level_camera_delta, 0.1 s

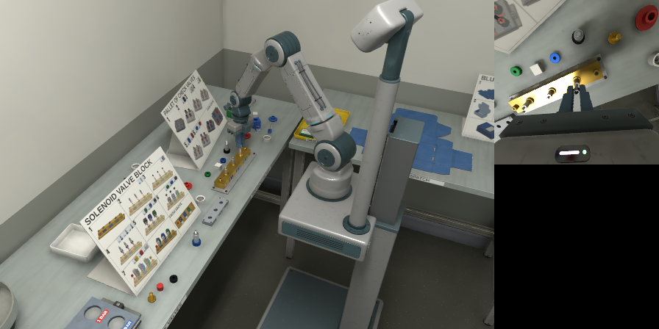R -15 1053 1549, -1 100 0, 69 0 72, 11. Base. Camera 1148, 1 60 80, 100 -1 0

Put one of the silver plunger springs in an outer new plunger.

R500502500500500500489 B500500500
